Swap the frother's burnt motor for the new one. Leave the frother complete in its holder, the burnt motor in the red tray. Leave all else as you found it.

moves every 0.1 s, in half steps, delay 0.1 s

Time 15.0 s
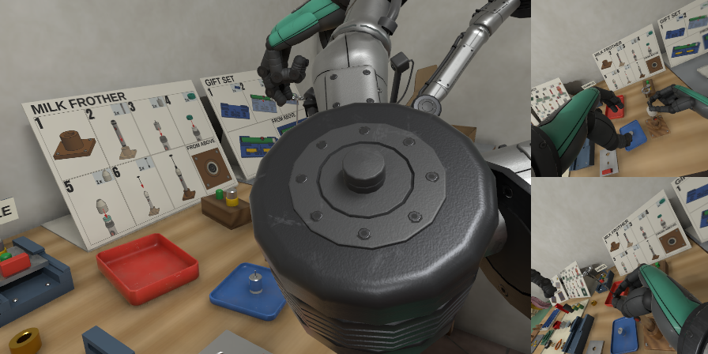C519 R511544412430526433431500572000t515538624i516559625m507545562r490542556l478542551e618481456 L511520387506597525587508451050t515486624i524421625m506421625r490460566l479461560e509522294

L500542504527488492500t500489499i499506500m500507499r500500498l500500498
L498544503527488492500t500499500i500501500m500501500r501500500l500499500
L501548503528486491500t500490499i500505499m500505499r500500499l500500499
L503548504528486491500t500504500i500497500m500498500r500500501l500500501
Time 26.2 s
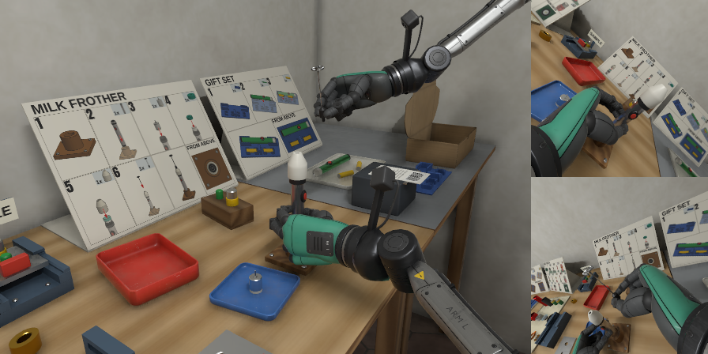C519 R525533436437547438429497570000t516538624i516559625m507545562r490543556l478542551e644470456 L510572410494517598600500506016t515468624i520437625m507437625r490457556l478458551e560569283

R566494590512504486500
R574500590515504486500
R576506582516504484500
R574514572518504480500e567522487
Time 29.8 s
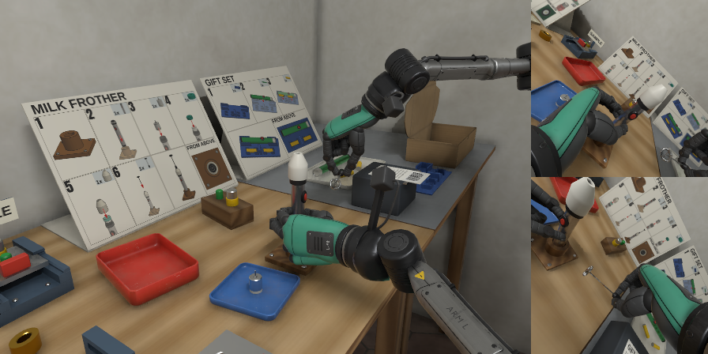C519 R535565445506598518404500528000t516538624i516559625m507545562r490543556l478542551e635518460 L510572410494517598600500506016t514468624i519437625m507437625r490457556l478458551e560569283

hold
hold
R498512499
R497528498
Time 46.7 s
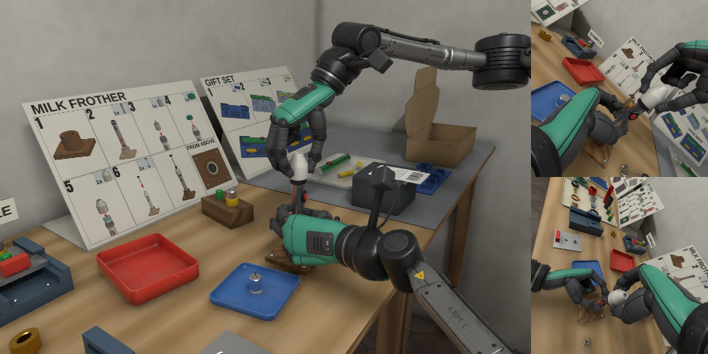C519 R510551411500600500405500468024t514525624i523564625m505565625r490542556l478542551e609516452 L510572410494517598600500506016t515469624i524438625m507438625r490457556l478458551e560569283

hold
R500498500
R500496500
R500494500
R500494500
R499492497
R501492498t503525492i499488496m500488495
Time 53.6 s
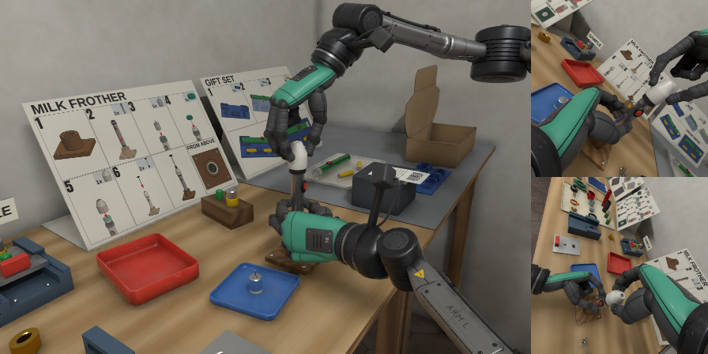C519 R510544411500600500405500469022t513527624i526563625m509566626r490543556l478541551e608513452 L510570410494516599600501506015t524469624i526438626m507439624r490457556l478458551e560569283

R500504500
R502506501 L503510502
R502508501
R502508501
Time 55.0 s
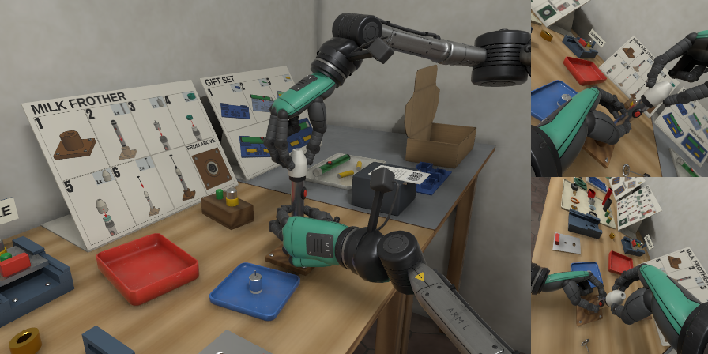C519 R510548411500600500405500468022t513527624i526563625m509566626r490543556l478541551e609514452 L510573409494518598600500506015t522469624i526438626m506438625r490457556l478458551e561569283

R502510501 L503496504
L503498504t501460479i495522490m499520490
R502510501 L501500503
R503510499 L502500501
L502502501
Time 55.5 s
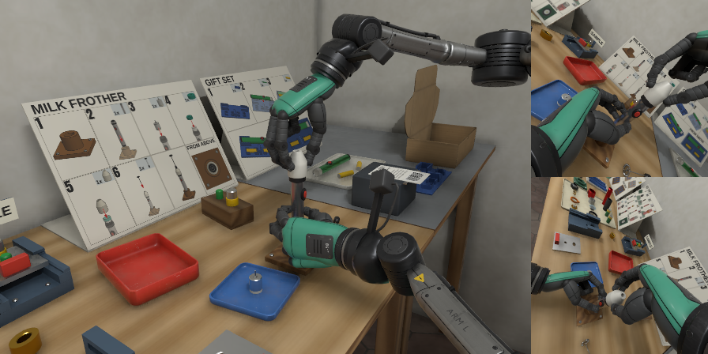C519 R510548411500600500405500468022t513527624i526563625m509566626r490543556l478541551e609515452 L510573409494518598600500506015t522469624i526438626m504439624r490457556l478458551e561569283

R502506501
hold
hold
hold
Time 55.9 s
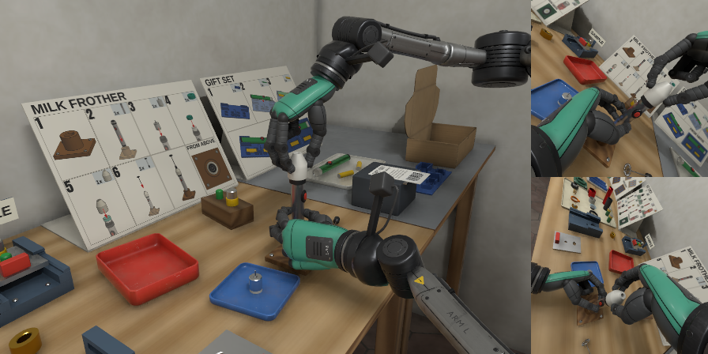C519 R510549411500600500405500468022t513527624i526563625m509566626r490543556l478541551e609515452 L510574410494518598600500506015t521469624i527438625m503439624r490457556l478458551e562569283

Lt503459478i493523490
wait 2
L502498501
hold
R503502499500496500500
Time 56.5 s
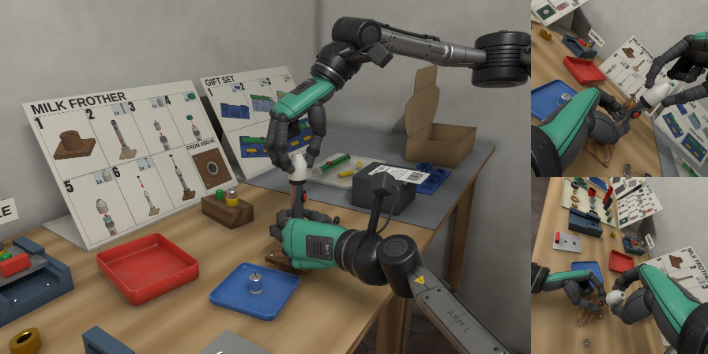C519 R510549411500600500405500468022t513527624i526563625m509566626r490543556l478541551e609515452 L510573410494517598600501506015t520469624i521438625m503438624r490457556l478458551e562569284

R503502499500492500500
R500502500500488500500
R500502500500486500500
R500502500500486500500
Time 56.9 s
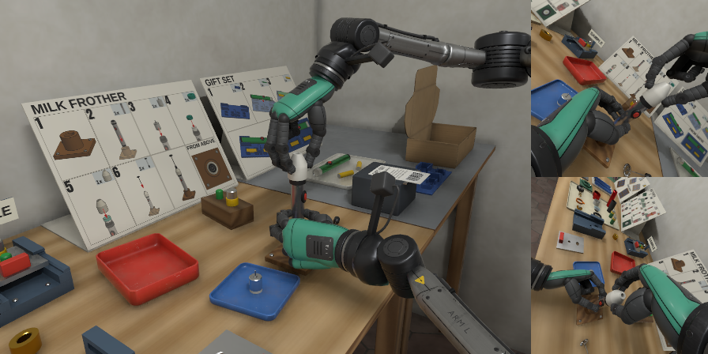C519 R510549411500600500407500463022t514527624i526563625m509566626r490543556l478541551e609515452 L510573410494517598600501506015t520469624i521438625m503438624r490457556l478458551e562569284

R501502498500486500500
R501502498500486500500
R503502499500486500500t504540481m497480490
R502500501500486500500
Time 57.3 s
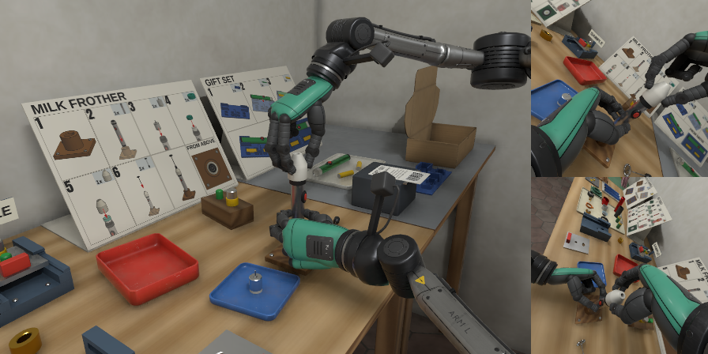C519 R510549411500600500411500455022t516527624i526564625m509565625r490543556l478541551e608516452 L510573409494517598600501506015t520469624i521438625m503439624r490457556l478458551e562569284

R502500501500486500500
R500500500500484500500
R501500498500484500500
R503500499500486500500 Li500522491
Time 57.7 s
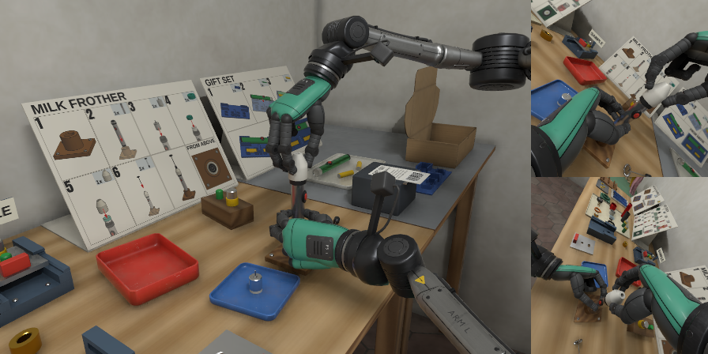C519 R510549411500600500416500446022t516527624i526564625m508565625r490543556l478541551e607516451 L510573409494517598600501506015t520469624i521438625m503439624r490457556l478458551e562570284

Rt501540481m497481491
R502500501500494500500
R500502500500494500500
R500502500500494500500
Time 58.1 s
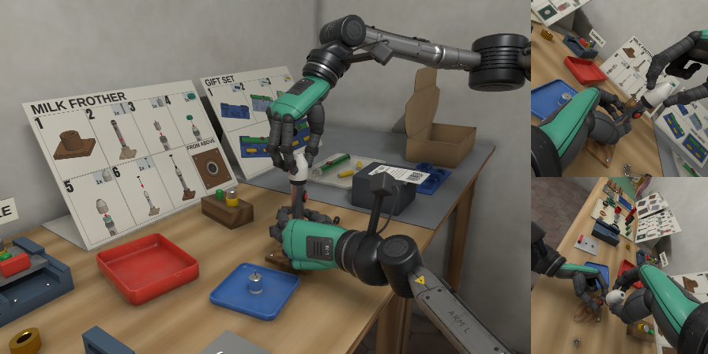C519 R510549411500600500419500442022t516527624i526564625m506565625r490543556l478541551e607516451 L510574410494518598600501506015t521470624i528439625m503440623r490457556l478458551e562570284

R500500500500494500500
R500500500500494500500t500539481 Li492522490m502518492
R499500502500490500500
R500500500500490500500
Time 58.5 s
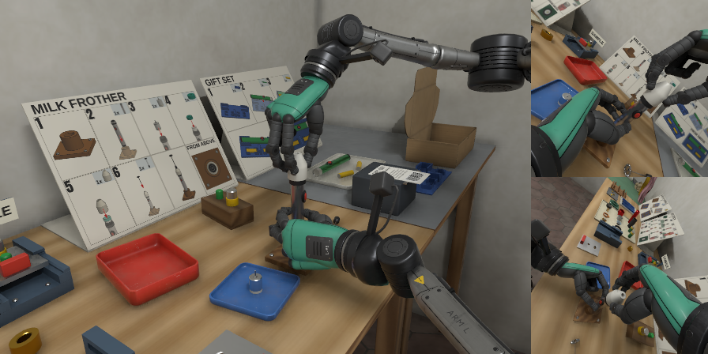C519 R510549411501600500421500438022t515528624i526564625m506565625r490543556l478541551e606516450 L510574410494518598600500506015t521469624i524439626m505439624r490457556l478458551e562569284

hold
R502500501 Lt505459478i499522491m498519491
Rt500539481
hold
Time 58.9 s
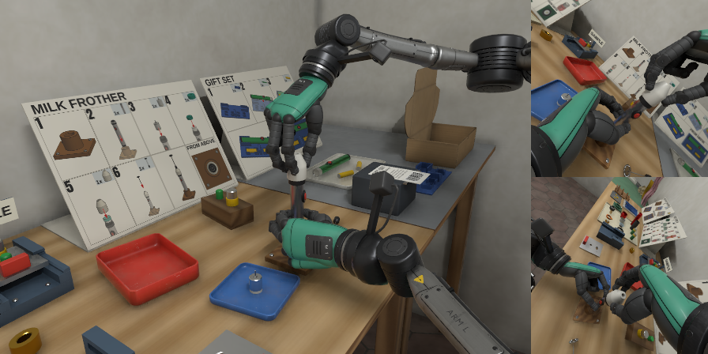C519 R510549411501600500423500436022t515528623i526564625m506566625r490543556l478541551e606516450 L509574410494518598600501506015t520469624i520439625m508439624r490457556l478458551e562570284

hold
R500500500500510500500t500538482i495480492
R500500500500522500500e509492508
R502500501500528500500
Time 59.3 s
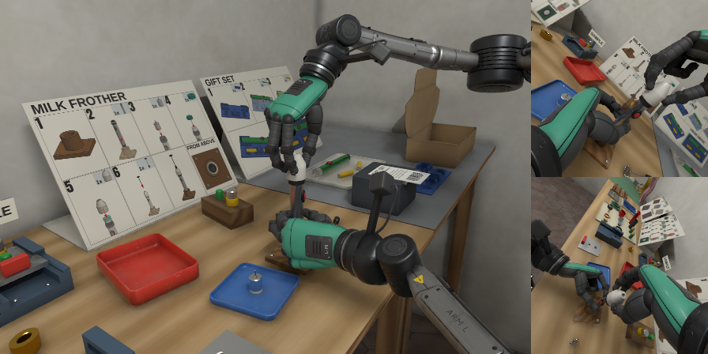C519 R510549411501600500420500439022t513528623i525564625m506566625r490543556l478541551e606516450 L509574410494518598600501506015t521469624i520439625m508439624r490457556l478458551e562570284

R502500501500530500500
R500500500500530500500
R500500500502528501500 Lt506459477m497520490
R502500501502528501500
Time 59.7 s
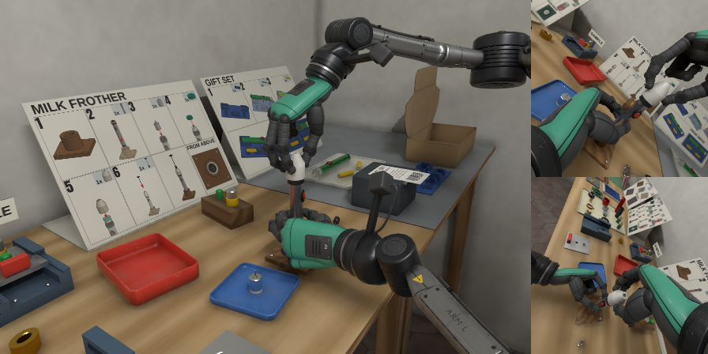C519 R510549411501600499410500457021t508529623i525563625m506568626r490543556l478541551e608515452 L509574410494518598600501506015t521469624i519438625m508439624r490457556l478458551e562570284

R503500502500528500500m499477490
R502498501500518500500
Rt511536484
R502498501
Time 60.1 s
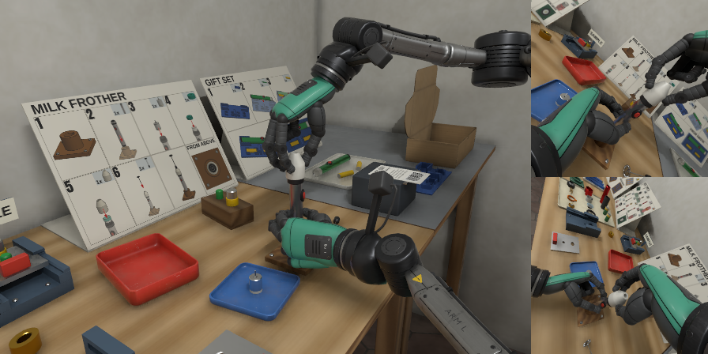C519 R510550411500600499404500471020t504529622i524562624m506568626r490543556l478541551e609515452 L509574410494518598600501506015t521469624i520438625m508439624r490457556l478458551e562570284

hold
Rt513537483
L501498498500500500500
hold
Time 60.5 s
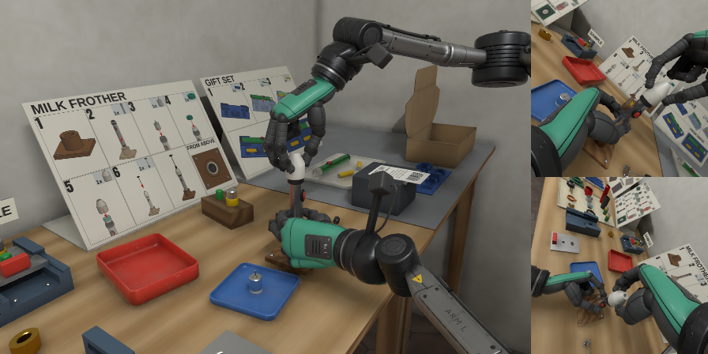C519 R510549411500600499404500471021t505529622i524562624m506568626r490543556l478541551e609515452 L509574410494518598600501506015t521469624i520438626m508438624r490457556l478458551e562570284

hold
hold
Rt514537483m500476489 L500498500500500500500m497521489
hold
hold
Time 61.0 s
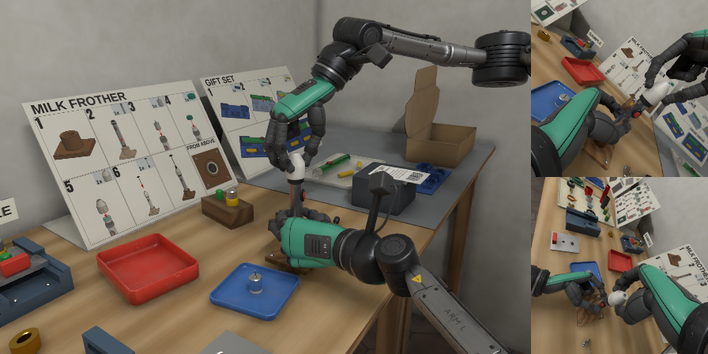C519 R510549411500600500404500471021t506529622i525562624m509568626r490543556l478541551e609515452 L509573410494518598600502506015t521469624i519439625m507439624r490457556l478458551e561570284

Rt514538482i496481492m496478490
hold
L500498500500500500500
Rt515538482m496477490
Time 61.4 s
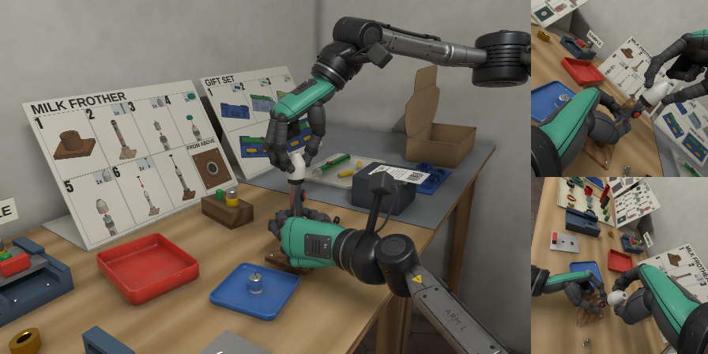C519 R510549411500600500404500471021t507529623i526562624m509568626r490543556l478541551e609515452 L509573410494518598600503506015t521469624i519439625m507439624r490457556l478458551e561570284

hold
hold
Rt510525492i496488496m498485495 Lt503473489i502515494m498513494
Rt501504499i499498499m500497499 Lt501495499i501502499m500502499
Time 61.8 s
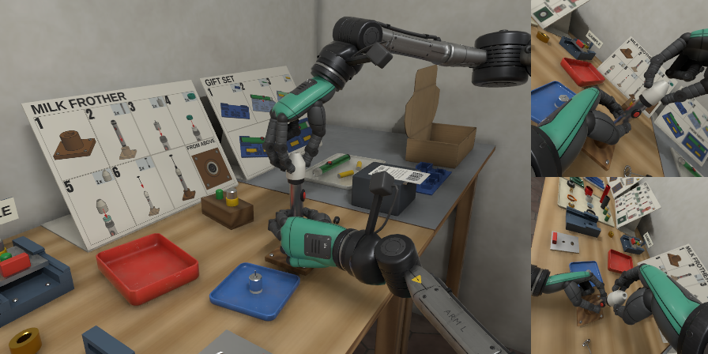C519 R510549411500600500404500471021t508529623i526562625m508568626r490543556l478541551e609515452 L509573410494518598600503505015t521469624i519439625m507439624r490457556l478458551e561569284

Rt500499500i500501500m501501500 Lt500501500i499499500m500499500
Rt500499500i501501500m501501500 Lt500501500i498499500m501499500
Rt501499500i500502500m501502500 L502500501t500501499i499498500m500498500
R500500500t501499500i500502500m500502500 Lt501501500i499498500m500498500
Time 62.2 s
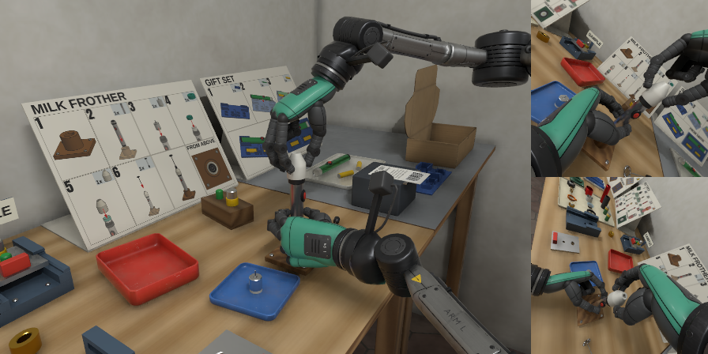C519 R510549411500600500404500471026t507526623i526564625m508570626r490543556l478541551e609515452 L509573410494518598600503505020t521472624i519437626m507437624r490457556l478458551e561569284

Rt503493500i500508500m500507499r500498502l500499502 Lt499504500i500496500m500495500r500501502l500501502
Rt506490501i499513500m499509499r500499504l500499503 Lt496503501i502497500m500497501r500503504
Rt506492501i498510500m498505499r500497505l501497504 Lt495502500m500497501r500502506l501502505
Rt505497501m498501500r500499506l501499505 Lt496500500i502499500r500501504l501503504
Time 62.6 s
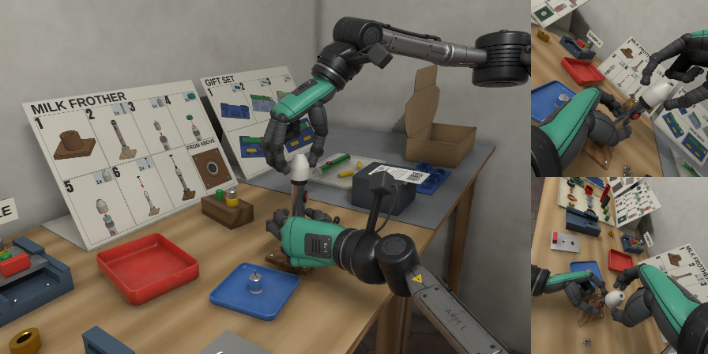C519 R510550411500600500404500471042t511519624i526574625m508577625r490542558l478540553e609515452 L509573410494518598600503506027t519475625i520433626m507433625r490459559l478459553e561570284

Lt498499500i502499500r500500502l501502505
Rr500500504l500500503 Lr500500502l500501504
Li502500500r500500502
Ri500500501r500500502l500500502 Lt499500500r500500502
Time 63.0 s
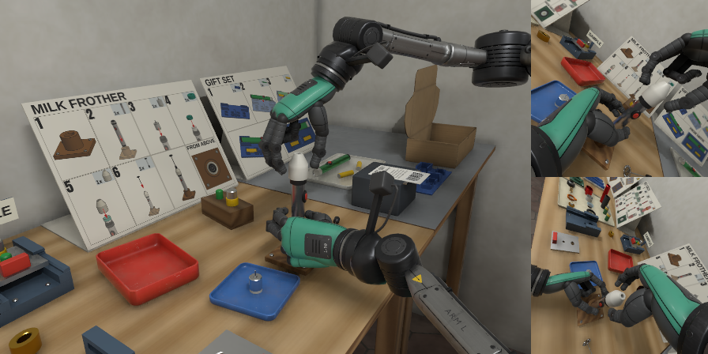C519 R510549411500600500404500471044t514517624i524576625m506577625r490540564l478539558e609515452 L509573410494518598600503506027t516474625i523432626m507432625r490460563l478461558e562570284

Lr500500502
Rr500500501 Lr500500502
hold
hold
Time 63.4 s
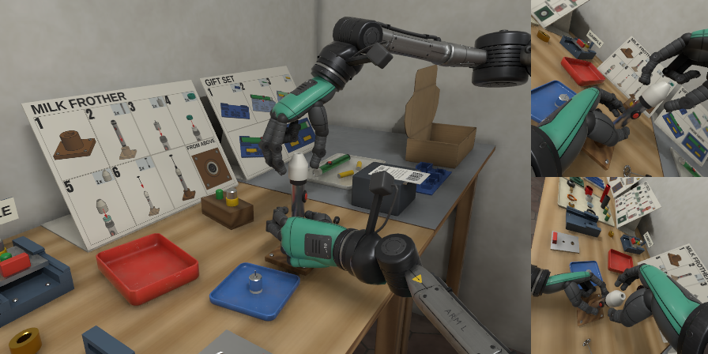C519 R510549411500600500404500471044t514517624i524576626m506577625r490540566l478539559e609515452 L509573410494518598600503506027t515474624i524432626m507432625r490460565l478461559e562570284

R500504500 L502496497501500498500
R500508500 L505494496503500495500
R500510500500498500500 L505494496
R500508500 L501494498
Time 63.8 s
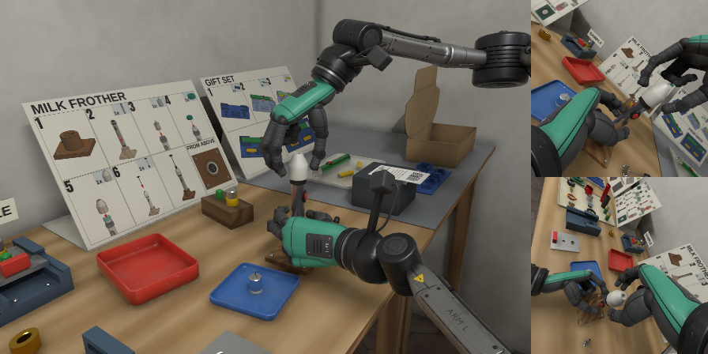C519 R510551411500600500404500471044t514517624i524576626m506577625r490540566l478539559e609515452 L510573410494517598600500506027t515474624i524432626m507432625r490460566l478461559e562569284

R500508500500498500500 L500494500
R500508500500498500500 L499494502
R501508498500496500500 L502494501
R500508500
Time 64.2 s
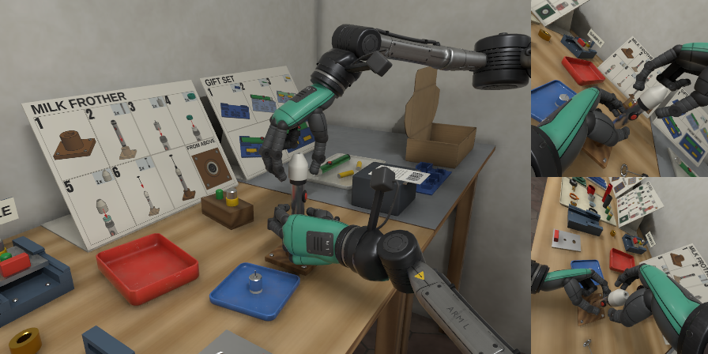C519 R510552411500600500405500469044t514517624i524576626m506577625r490540566l478539559e609516452 L510572410494517598600500506027t515474624i524432626m507432625r490460566l478461559e561569284

L500496500
R500502500 L500498500
hold
hold
hold
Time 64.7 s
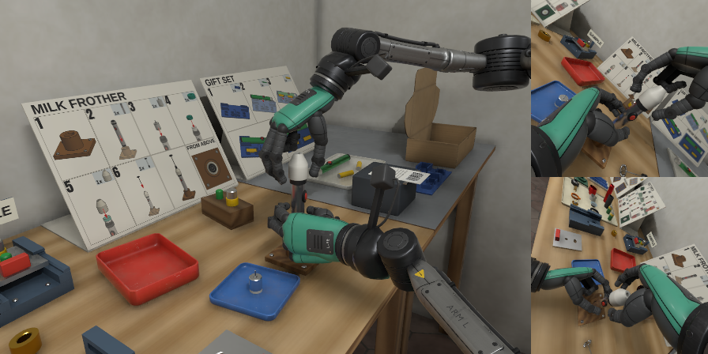C519 R510553411500600500405500468044t514517624i524576626m506577625r490540566l478539559e609517452 L510571410494517598600500506027t515474624i524432626m507432625r490460566l478461559e561569284

Lt500497500i500504500m500503500
Lt500495500i500506500m500505500
Lt500495500i500506500
Lt500495500i500506500m500505500
Lt501492498i499505499m499504499
Lt502476491i498512495m499511495r500500498l501499498
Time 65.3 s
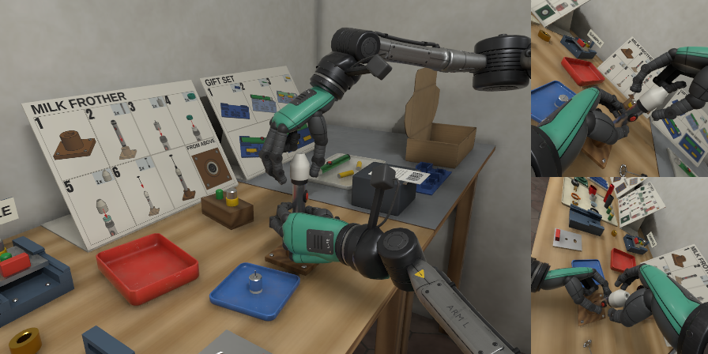C519 R510553411500600500405500468044t514517624i524576626m506577625r490540566l478539559e609517452 L510571410494517598600500506019t515471625i524437626m507436626r490460566l478461559e561569284

Lt505461481i496519491m499518490r500500497
Lt506458478i496521490m499520489l501499497
Li496522490m498521489r500500497
Lr500500497l500500498
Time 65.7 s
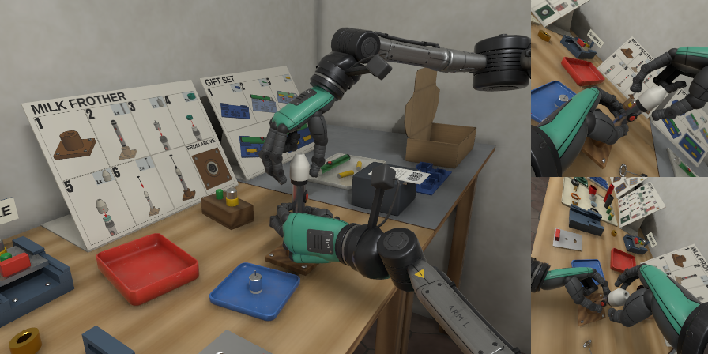C519 R510553411500600500405500469044t514517624i524576626m506577625r490540566l478539559e609517452 L510571410494517598600500506015t515469624i522438625m508438625r490460563l479460557e561569284

Li499523491l500500498
Li502523491m505520490r500500497l500500498
hold
Lt506459479r500499497l500499498
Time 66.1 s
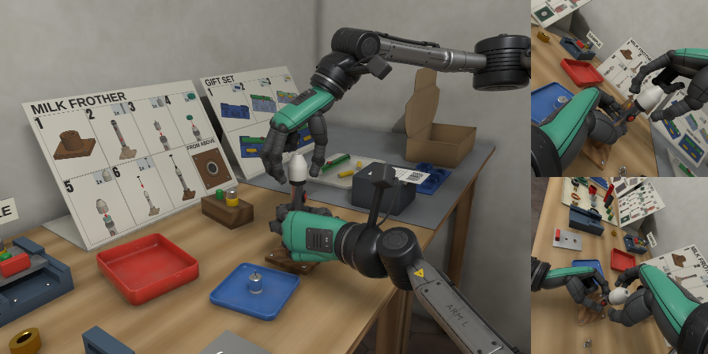C519 R510553411500600500405500469044t514517624i524576626m506577625r490540566l478539559e609517452 L510571410494517598600501506015t514468624i521438625m501438625r490460560l479460555e561569284

hold
hold
Lt504459478i494521491r499499498l500499498
hold
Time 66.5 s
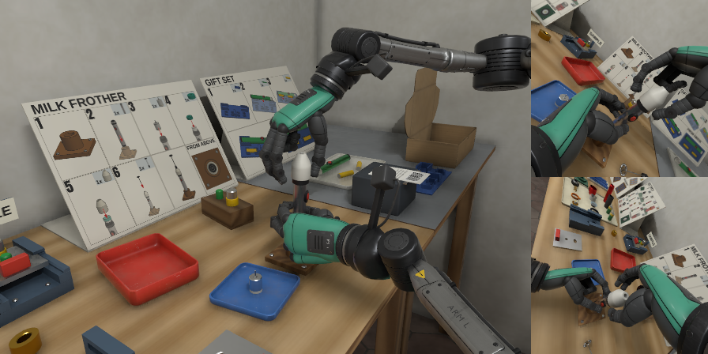C519 R510553411500600500405500469044t514517624i524576626m506577625r490540566l478539559e609517452 L510571410495517598600500506015t516469624i526439625m507438625r490459557l478459553e561569284

hold
Lr500498499
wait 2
R503500499499500502500t501501500i500498500m500499500
R504502497500500504500t501508499i499495499m500496499r500500499l501500499
